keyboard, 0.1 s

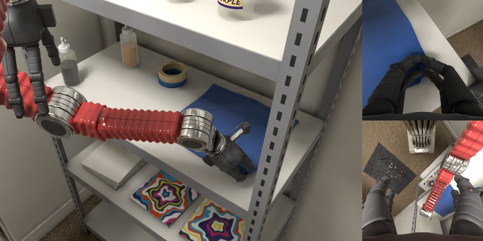R -246 347 495, 0 100 0, -14 0 99, 126, tips 18 -74 147, 18 74 147, -18 74 147, -18 -74 147. L 166 694 603, 57 79 23, 37 0 -93, 0, tips 18 2 147, 18 -6 148, -18 -7 146, -18 9 147. Camera 1669, 0 66 75, 100 0 0

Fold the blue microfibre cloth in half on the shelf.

L> a2 r9 w3 q2 l1
